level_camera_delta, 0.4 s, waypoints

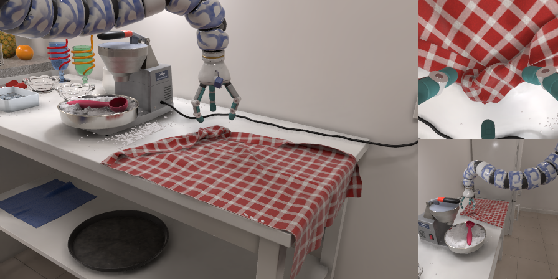R 28 327 1048, 7 100 6, -92 4 40, 82, tips 0 -47 147, 43 25 146, -44 25 147. Camera 406, 1 36 93, 100 -3 0

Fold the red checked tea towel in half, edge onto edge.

R501516529497495504467t500515500i484491500m516491500
